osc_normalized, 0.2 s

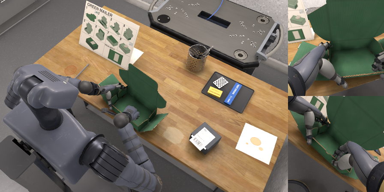R 395 -22 822, 2 13 -99, 99 17 4, 8, tips 15 35 124, 21 60 126, 4 56 125, -13 52 120, -28 54 109. L 460 102 805, 2 -56 -83, -100 -9 4, 96, tips 18 23 119, 23 -129 108, 3 -130 108, -12 -131 104, -30 -124 84. Base. Camera -102 -491 2063, 45 32 -83, 59 -81 0

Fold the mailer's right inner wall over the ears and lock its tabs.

[0.020, -0.115, 0.184, 0.018, -0.042, 0.157, 0.06, 0.002, -0.106, 0.000, 0.000, 0.106, -0.001, 0.000, 0.101, 0.004, 0.000, 0.097, 0.009, 0.001, 0.084, 0.002, 0.000, 0.000, 0.000, 0.000, 0.000, 0.000, -1.00, 0.013, -0.040, 0.009, 0.000, 0.000, 0.000, 0.000, 0.000, 0.000, 0.000, 0.000, 0.000, 0.000, 0.000, 0.000, 0.000, 0.000, 0.000]
